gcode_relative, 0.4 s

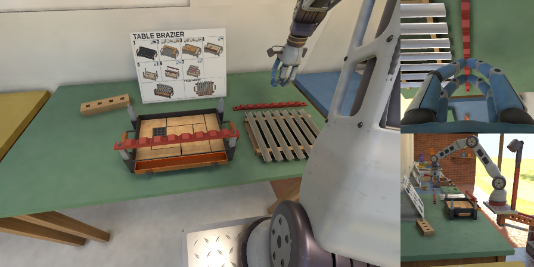R 857 -227 134, 1 1 -100, 100 -4 1, 0, tips 18 -8 147, 18 6 147, -18 7 147, -18 -8 147. Base. Camera 308 179 503, 65 -9 -76, -14 -99 0

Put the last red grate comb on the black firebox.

G91 G1 X-1.1 Y-1.3 Z-28.7 A0.0 B0.0 C0.0 S9.2
M100 (thumb) 0.0 -4.2 0.2
M100 (index) 0.0 5.0 0.2
M100 (middle) 0.0 4.3 0.2
M100 (ring) 0.0 -4.5 0.1
